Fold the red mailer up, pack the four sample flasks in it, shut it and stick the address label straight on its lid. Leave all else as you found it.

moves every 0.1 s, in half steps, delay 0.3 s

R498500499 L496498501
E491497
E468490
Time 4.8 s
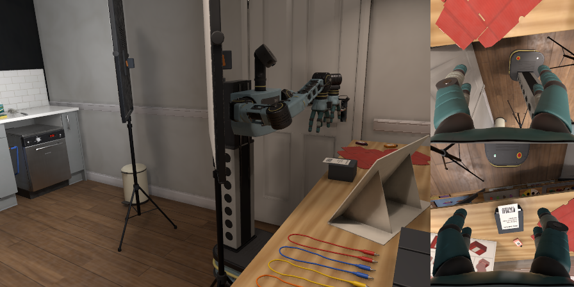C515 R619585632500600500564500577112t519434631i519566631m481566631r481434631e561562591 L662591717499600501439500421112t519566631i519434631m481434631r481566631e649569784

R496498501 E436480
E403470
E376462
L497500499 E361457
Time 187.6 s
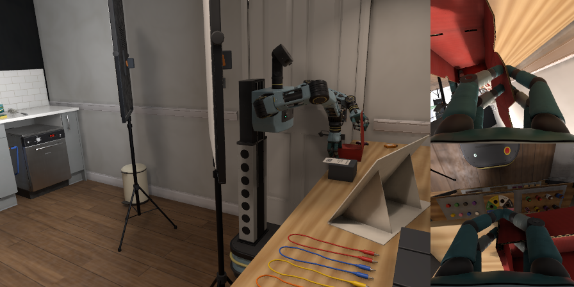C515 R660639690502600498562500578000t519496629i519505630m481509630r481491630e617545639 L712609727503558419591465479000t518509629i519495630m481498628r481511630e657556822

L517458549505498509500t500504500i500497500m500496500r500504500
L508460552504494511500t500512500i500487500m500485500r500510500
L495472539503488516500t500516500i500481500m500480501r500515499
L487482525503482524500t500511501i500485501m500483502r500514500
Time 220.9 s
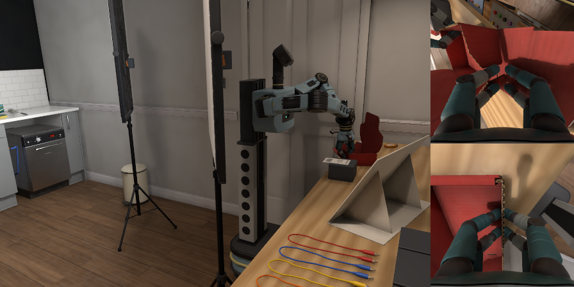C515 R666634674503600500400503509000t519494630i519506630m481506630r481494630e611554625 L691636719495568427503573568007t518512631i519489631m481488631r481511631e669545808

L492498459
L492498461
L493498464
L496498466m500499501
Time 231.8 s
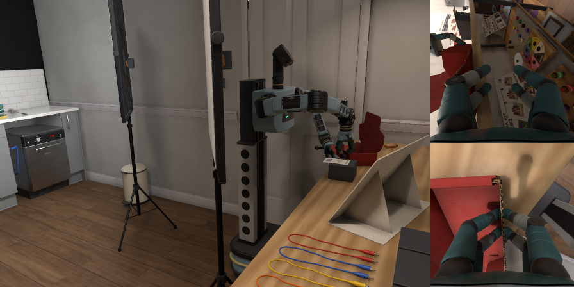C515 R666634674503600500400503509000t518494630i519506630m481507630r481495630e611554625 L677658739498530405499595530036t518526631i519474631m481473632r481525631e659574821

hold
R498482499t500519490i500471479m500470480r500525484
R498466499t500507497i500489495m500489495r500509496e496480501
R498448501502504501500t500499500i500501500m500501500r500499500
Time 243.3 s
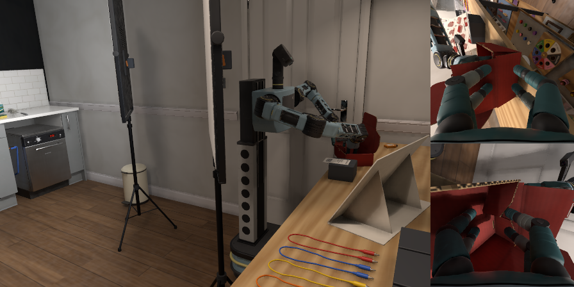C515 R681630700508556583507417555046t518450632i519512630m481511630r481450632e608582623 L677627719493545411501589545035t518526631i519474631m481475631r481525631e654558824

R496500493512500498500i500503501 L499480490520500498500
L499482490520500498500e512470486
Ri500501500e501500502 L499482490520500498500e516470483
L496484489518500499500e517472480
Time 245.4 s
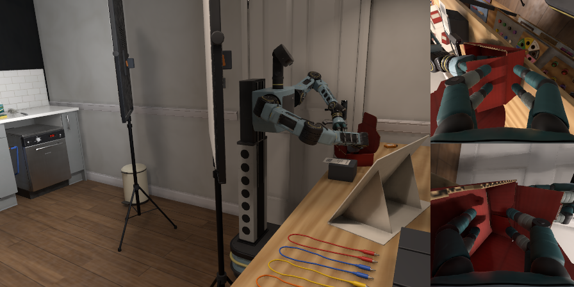C515 R681629697509541591506409540047t518450632i519514631m481514631r481450632e604590623 L677620714495571429504571571035t518526631i519474631m481475631r481525631e661543815

R499504498506502498500 L497498482512500498500m500496501
L497498482512500498500
L497498482513500500500
R498502501502500499500 L495500485513502500500
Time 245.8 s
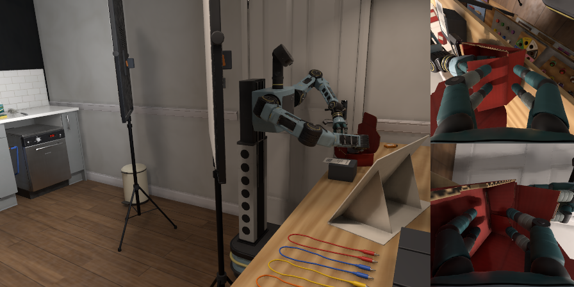C515 R681629696509537593506407536046t519451632i519514631m481514631r481452632e604592624 L677620712496574433504567574035t518526631i519475631m481475631r481525631e664537810

L496500487510502499500
L495502489510500499500
hold
hold
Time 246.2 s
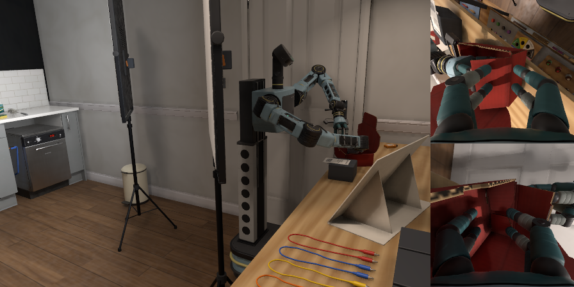C515 R681629696510536593506407535046t519452632i519514631m481514631r481452632e604592624 L676620710496578438504562578035t518526631i519475631m481474631r481525631e666532804

L498500499
hold
hold
R497494497 Lm500497501
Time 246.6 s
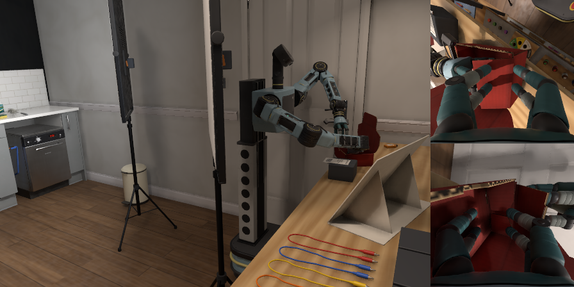C515 R681629696510536593506407535046t519451632i519514631m481514631r481452632e604592624 L676621709497581441504559581035t518526631i519474631m481474631r481525631e667527799

R498484492
R496474487498500499500 Lm500498501
R495470478496500499500
R494468473492500500500 Lm500501500
R497504505502500499500i500502501
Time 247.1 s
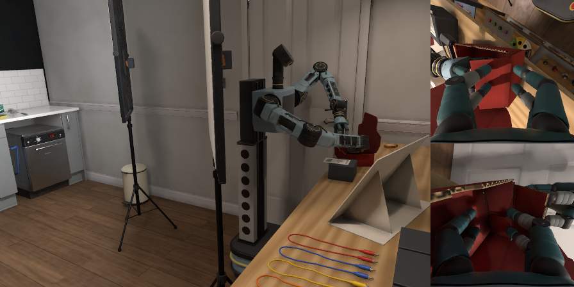C515 R681628696510536593506407535049t518449631i519514631m481514631r481449632e604592623 L676621709497581441504559581035t518526631i519474631m481472632r481525631e667527799

Ri500501501 Lm500502499
hold
hold
hold
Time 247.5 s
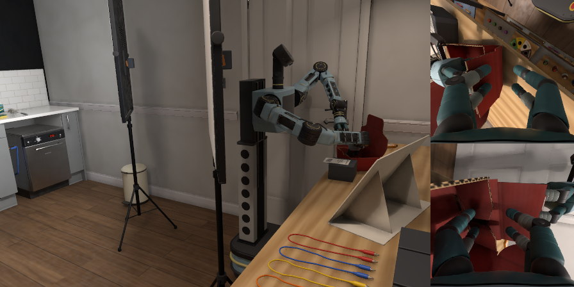C515 R681626694510537592506407537049t518448631i519514631m481514631r481449632e603589621 L676621708497581441504559581035t518526631i519474631m481473632r481525631e667527799

Ri500499499 L497504511496498499500
L499510523490498501500
Ri500500499 L498516536484496501500
L496522543482496501500
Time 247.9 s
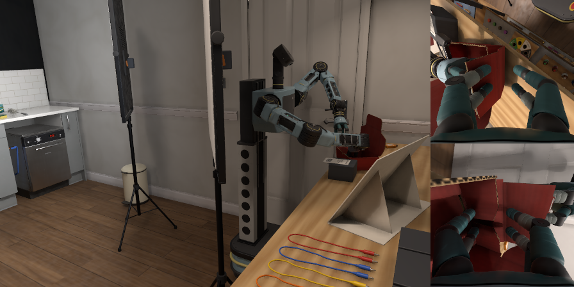C515 R681627695510536593506407536050t518448631i519514631m481514631r481449632e603591622 L676621709497581441504559581035t518526631i519474631m481475631r481525631e667527799

Ri500501500 L498494492504500499500
hold
hold
L494496487
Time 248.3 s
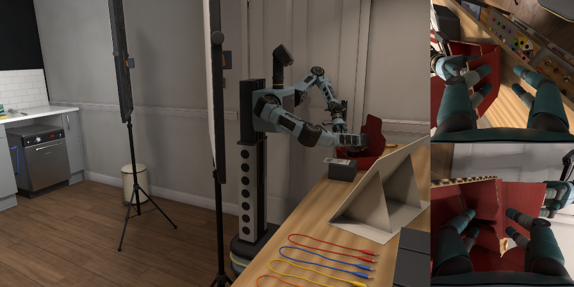C515 R681627695510536593506407536049t518448631i519514630m481514631r481448632e603591622 L676623714497575434502566575035t518526631i519474631m481475631r481525631e664535809

hold
hold
hold
hold
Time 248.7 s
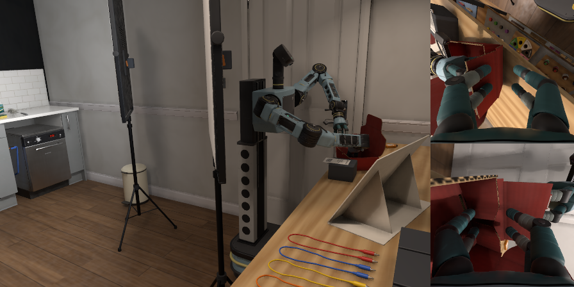C515 R681627695510536593506407536050t518448631i519514631m481514631r481448632e603591622 L676621711497579439503561579035t518526631i519474631m481475631r481525631e666530803

L499500502498500501500
R497498497 L500502508494500500500
R496494493496498499500 L501506516492500500500
R495490485492498500500 L500508519492500500500
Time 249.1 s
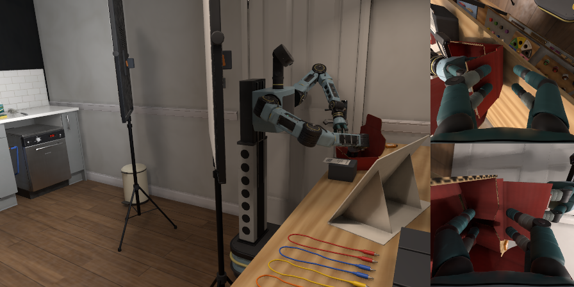C515 R681627695510536593506407536050t518448631i519514631m481514631r481448632e603591622 L676621711497579439503562579035t518526631i519474631m481475631r481525631e666531803

R494486475488496502500 L499506517492498500500
R494484468486496502500 L497504511492498500500
R493486464484496501500 L496502507
R493488462481498500500
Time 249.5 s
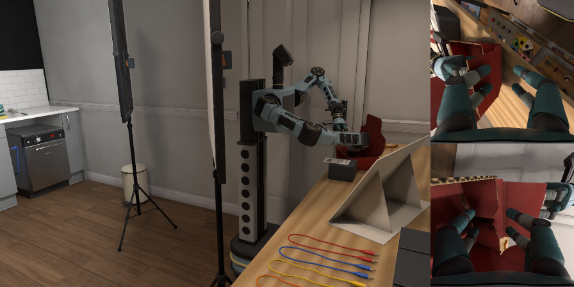C515 R681626694509539592505408539050t518448631i519514631m481514631r481448632e603590622 L677622713497576435503565576035t518526631i519474631m481475631r481525631e664535809

R492490461479498500500
R492492459480500502500
R493494456478500503500
R493496456478500503500
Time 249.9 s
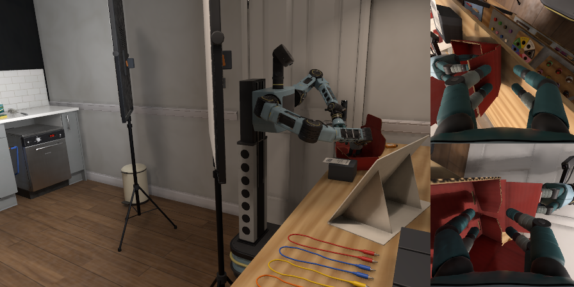C515 R680624687507549587505413549050t518448631i519514631m481514631r481448632e602585618 L677623715497574433502567574035t518526631i519474631m481475631r481525631e663539812

R495496456475498501500e501462489
R495498457475500501500
R497504457475500501500
R495514457477500501500
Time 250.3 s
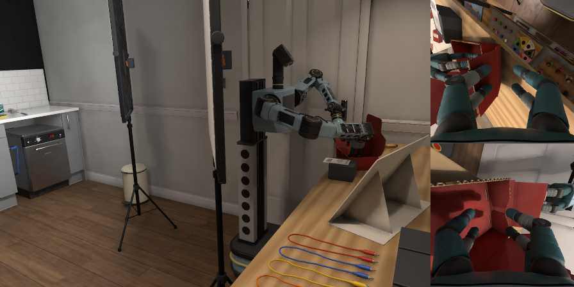C515 R679624681507558581507419558050t518448631i519514631m481514631r481448632e602581616 L677623715497574433502567574035t518526631i519474631m481475631r481525631e662539812

R496520459477500501500
R495524464480500502500
R496528474484500501500
R495530483488500502500
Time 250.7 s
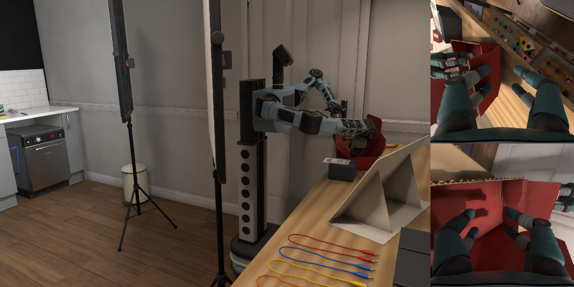C515 R679626672506570571507429570050t518448631i519514631m481514631r481448632e601575614 L677623715497574433502567574035t518526631i519474631m481475631r481525631e663539812

R495534491
R496532495496500499500
R498522499
R498520501t500497500r500496500
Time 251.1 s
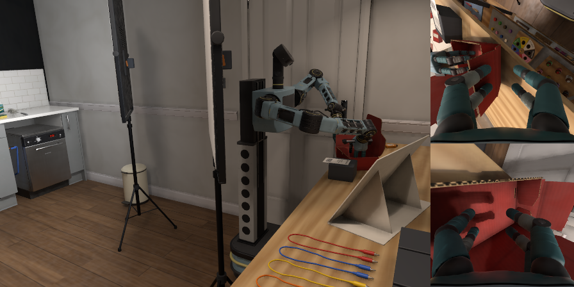C515 R678631669505576565508435575050t518448631i519514631m481514631r481448632e602575614 L677623715497574433502567574035t518526631i519474631m481475631r481525631e663539812

Rt500496500r500496500
hold
hold
hold
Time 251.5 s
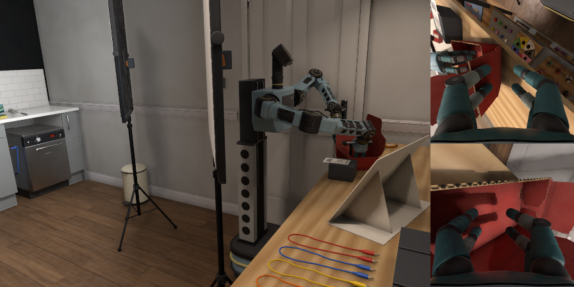C515 R678633668506577563508437577044t519454632i519514631m481514631r481454632e602575615 L676623715497574433502567574035t518526631i519474631m481475631r481525631e663539812

hold
hold
L502502499
hold
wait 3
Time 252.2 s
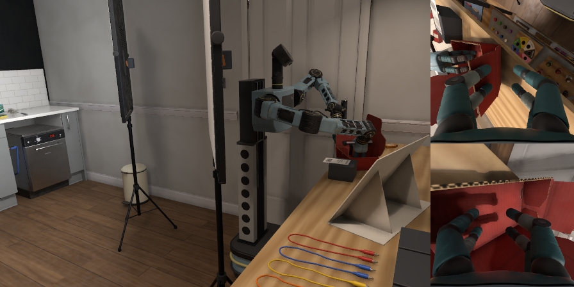C515 R678633668505578563508437577043t519454632i519514631m481514631r481455632e602575615 L677623715497574433502567574035t518526631i519474631m481475631r481525631e663539812

Le497516509
Re501506502 Le492538523
Le489558533
Le488568535
L501500498e488566529
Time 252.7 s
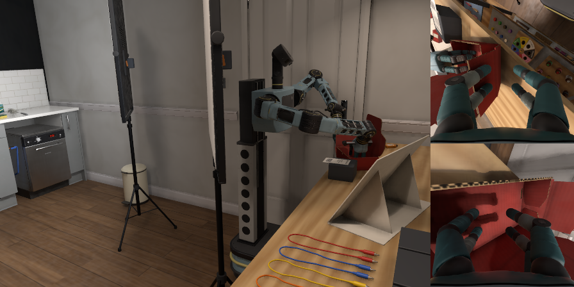C515 R678633668505578563508437577043t519454632i519514631m481514631r481455632e602575615 L677623715497574433502567574035t518526631i519474631m481475631r481525631e663540813

L500498492e495554518
L498498486498500499500
L497498482496500499500
L496498480
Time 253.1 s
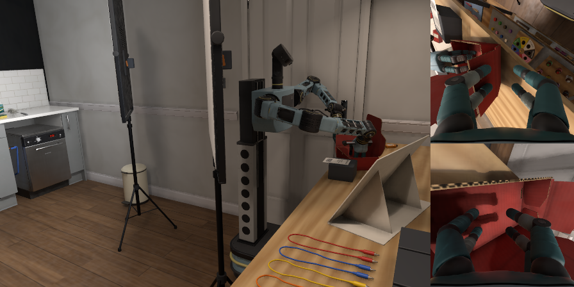C515 R678633668506578563508437577043t519454632i519514631m481514631r481455632e602574615 L677623715497574433502567574035t518526631i519474631m481475631r481525631e661550818

L495498478494502502500
L497498476
L496496474494500500500
L498496471e488608495
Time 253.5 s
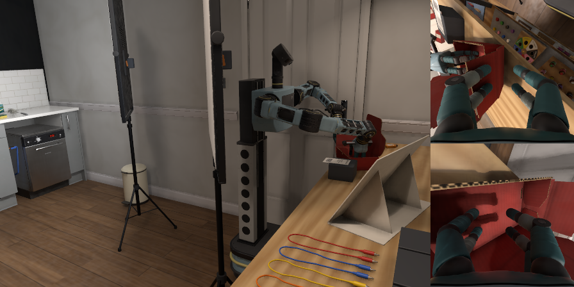C515 R678633668506578563508437577043t519454632i519514631m481514631r481455632e602574615 L676623712497573431503569573035t518526631i519474631m481475631r481525631e661558819

L499494471e491608486
L499494469502500499500
L501494468
L500494465504500499500
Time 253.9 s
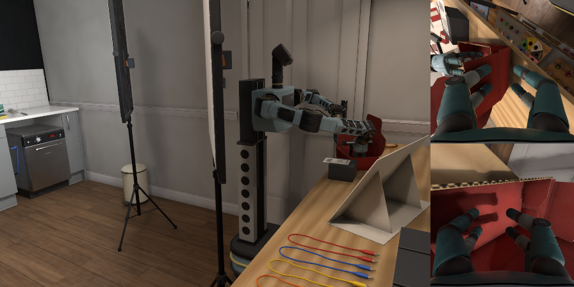C515 R678633668506578563508437577043t519454632i519514631m481514631r481455632e602574615 L676622707497571429503571571035t518526631i519474631m481475631r481525631e660571820

L498494465506500500500
L497492463508500500500m500499501
L495492464513500500500
L495494464516500499500e522560428
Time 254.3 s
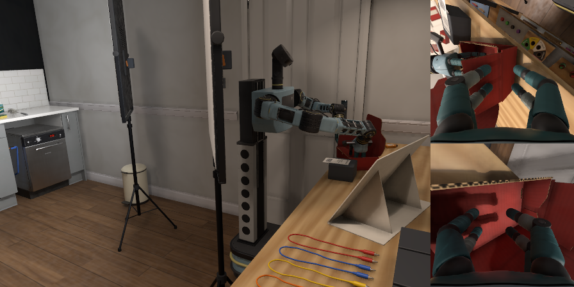C515 R678633668506578563508437577043t519454632i519514631m481514631r481455632e602575615 L676621701497572431503569572035t518526631i519474631m481475631r481525631e661590813

L498498465520500498500e512582409
L499502469525500499500e502592391
L499508475529500498500m500497500e498582390
L498512480529500498500m500496500e496562397
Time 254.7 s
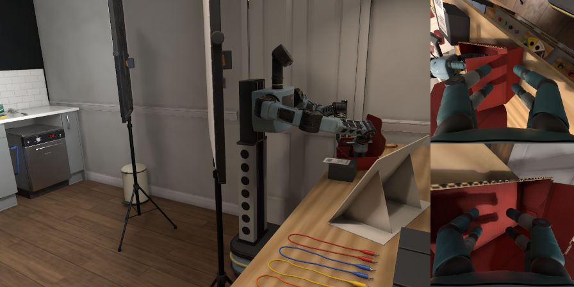C515 R678633668506578563508437577043t519454632i519514631m481514631r481455632e602575615 L675620696497577436503564577035t518526631i519474631m481476631r481525631e664597806

L497516484529500498500e498544411
L496520487529500498500m500496501e499532421
L499522490527500498500e502522430
L500522492527500498500i500501500m500497501e500514439
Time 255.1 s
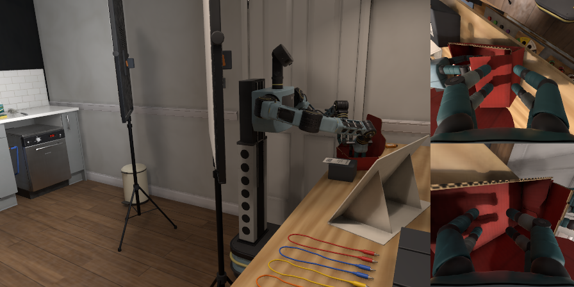C515 R678633668506578563508437577043t519454632i519514631m481514631r481455632e602574615 L675622693498586448504552585035t518526631i519474631m481476631r481525631e664610789

L500522494525500499500e501510449
L501522496523500499500e501506456
L499522496523500499500m500501500e501504462
L499520498520500498500e502502466
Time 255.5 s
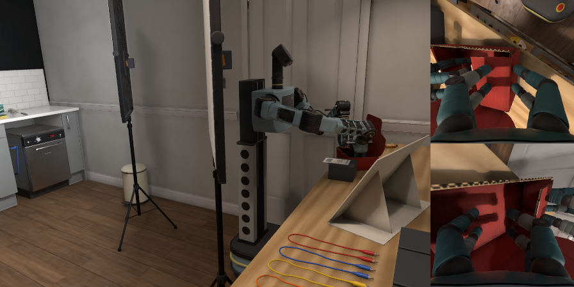C515 R678633668506578563508437577043t519454632i519514631m481514631r481455632e602575615 L675625691499592462504538592035t518526631i519474631m481473631r481525631e664615777

L499518498518498499500m500502499e501502470
L499516498515500500500m500502499
hold
Li500499501m500502500
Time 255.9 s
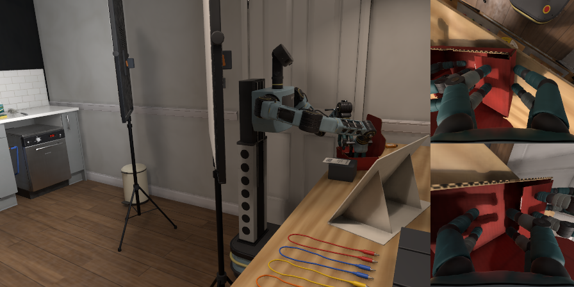C515 R678633668506578563508437577043t519455632i519514631m481514631r481455632e602574615 L675628691500596474505526596035t518526631i519475631m481473632r481525631e664616770

L500506500502500499500
hold
hold
Li500499501
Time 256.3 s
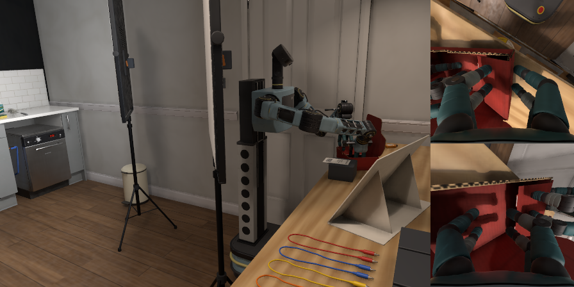C515 R678633668506578563508437577043t519455632i519514631m481514631r481455632e602575615 L675629691500598478505522598034t518526631i519475631m481475631r481525631e664616767

hold
hold
L500504500502500499500
L502506499504500501500
